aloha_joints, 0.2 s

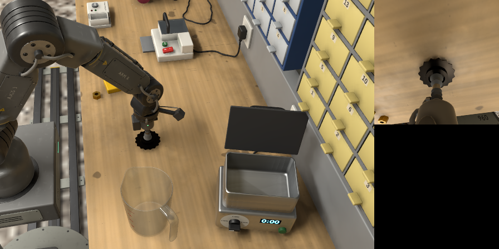R joints 13 26 27 122 -20 36 28, 446 73 17, 0 0 -100, 0 -100 0, 0. Torso joints 503. Camera 365 -682 929, 17 64 -75, 98 -21 4
[0.232, 0.449, 0.473, 2.135, -0.343, 0.630, 0.481, 0.00, 0.503]

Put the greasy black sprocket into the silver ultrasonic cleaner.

[0.295, 0.406, 0.497, 2.106, -0.298, 0.698, 0.399, 0.00, 0.503]
